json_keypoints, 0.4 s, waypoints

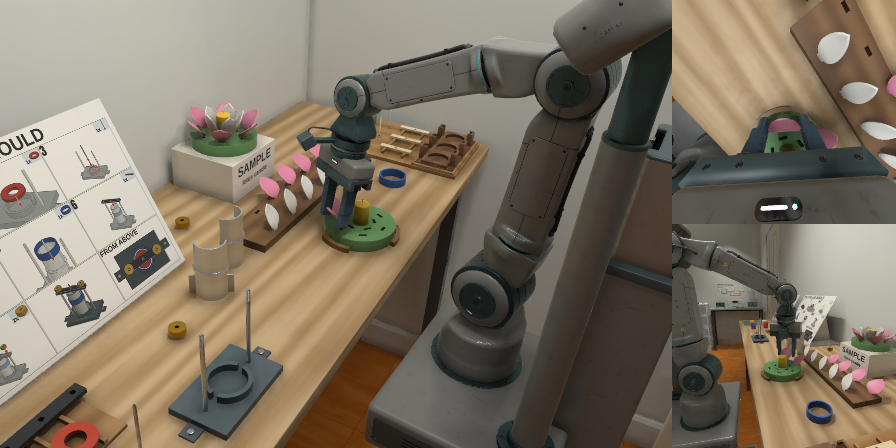R 361 31 56, 6 15 -99, 90 -44 -1, 44. Camera -120 901 649, 41 -75 -52, -86 -51 6
{"arm": {"points": [353.1, 13.4, 174.3, 332.1, 45.4, 56.1, 389.3, 16.9, 55.5]}}

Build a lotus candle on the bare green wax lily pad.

{"arm": {"points": [353.5, 13.3, 167.8, 334.2, 44.4, 49.6, 388.1, 17.7, 49.1]}}
